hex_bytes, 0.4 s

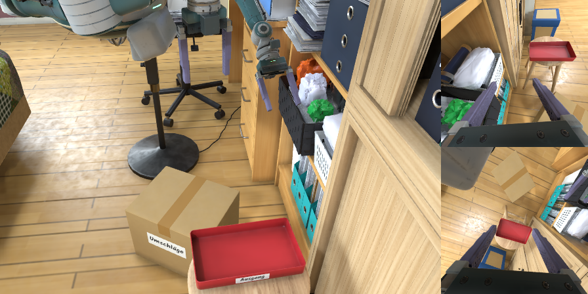R -32 349 711, 1 100 1, 92 -1 39, 80. L 180 543 902, 25 64 -72, -95 2 -31, 80. Camera 1216, 0 61 79, 100 1 0

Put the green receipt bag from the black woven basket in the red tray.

8008008008008008000006CC6E3743AC48A860A000
